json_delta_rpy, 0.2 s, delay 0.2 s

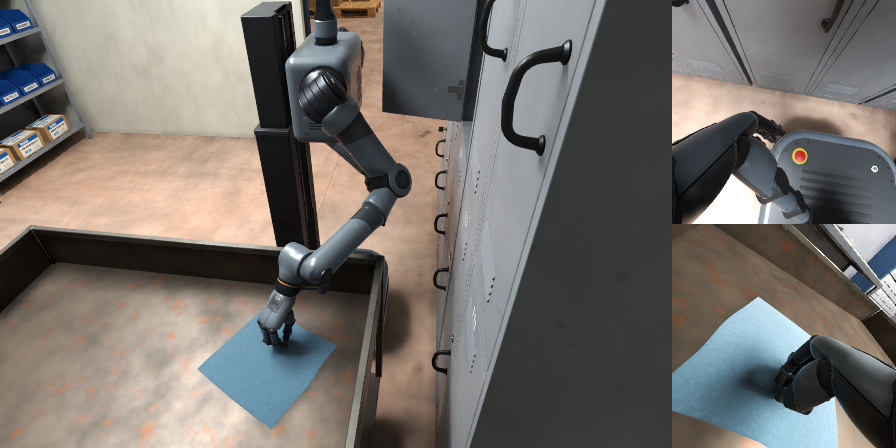R 17 -580 612, 2 2 -100, -50 -86 -3, 1, tips 17 38 123, 24 56 124, 6 55 124, -13 40 67. L 154 178 442, -32 -65 -69, -65 -38 66, 96, tips 17 13 122, 29 -106 123, 6 -107 125, -18 -107 121. Camera 328 -1198 1501, -18 77 -62, 98 19 -6

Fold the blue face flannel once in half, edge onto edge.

{"right": {"position": {"x": -0.9, "y": -2.0, "z": 0.7}, "rotation": {"roll": -0.3, "pitch": 0.2, "yaw": 0.0}, "grip": 0.35, "thumb": {"thumb_x": 0.2, "thumb_y": -6.7, "thumb_z": -0.8}, "index": {"index_x": 0.5, "index_y": 6.6, "index_z": 0.1}, "middle": {"middle_x": 0.0, "middle_y": 7.1, "middle_z": 0.1}}}
